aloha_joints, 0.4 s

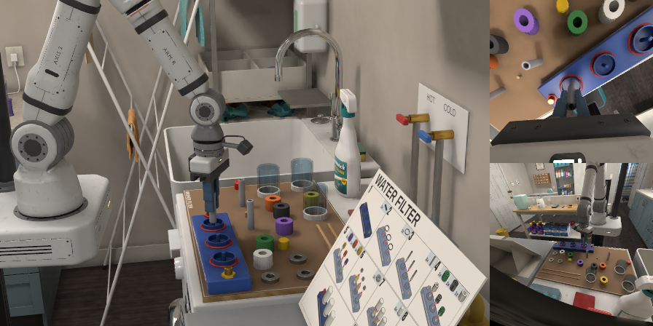R joints 9 17 133 0 31 14, 427 -57 96, 0 0 -100, -39 -92 0, 15. Torso joints 525. Base. Camera 450 -1549 708, 3 94 -33, 100 -5 -3
[0.154, 0.290, 2.315, -0.001, 0.541, 0.251, 0.13, 0.525, 0.000, 0.000, 0.000]

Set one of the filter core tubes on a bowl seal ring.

[0.153, 0.311, 2.320, -0.001, 0.515, 0.252, 0.00, 0.525, 0.000, 0.000, 0.000]
